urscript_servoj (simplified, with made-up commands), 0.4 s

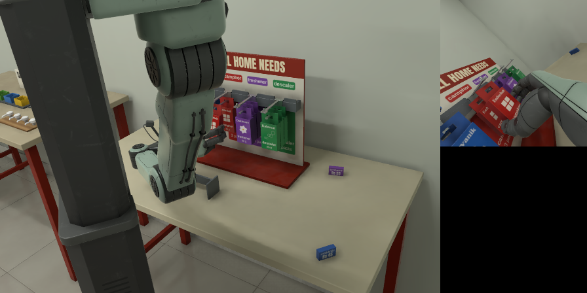R joints -97 24 57 89 103 0, 274 545 917, 86 51 -4, 51 -85 14, 54, tips 20 17 149, 30 92 150, 8 88 150, -13 52 68. Torso joints 617. Base. Camera -78 -659 1522, 26 84 -47, 94 -34 -9
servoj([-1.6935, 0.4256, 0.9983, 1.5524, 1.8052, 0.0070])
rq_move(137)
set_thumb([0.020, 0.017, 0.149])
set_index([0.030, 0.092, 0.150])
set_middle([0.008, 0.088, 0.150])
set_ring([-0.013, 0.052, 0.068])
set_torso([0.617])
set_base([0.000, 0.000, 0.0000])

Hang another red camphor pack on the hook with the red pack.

servoj([-1.6780, 0.4415, 0.9744, 1.5527, 1.7889, 0.0148])
rq_move(169)
set_thumb([0.022, 0.034, 0.147])
set_index([0.030, 0.084, 0.149])
set_middle([0.007, 0.080, 0.148])
